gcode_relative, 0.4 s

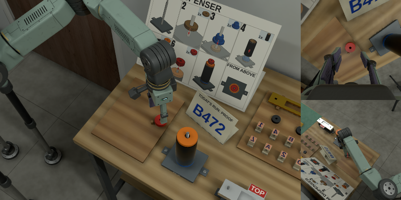R 754 12 92, 0 0 -100, 50 -87 0, 56. Camera 871 -544 1005, -14 54 -83, 98 19 -4

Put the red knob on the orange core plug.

G91 G1 X-1.3 Y1.6 Z-23.1 A0.0 B0.0 C0.0 S58.8
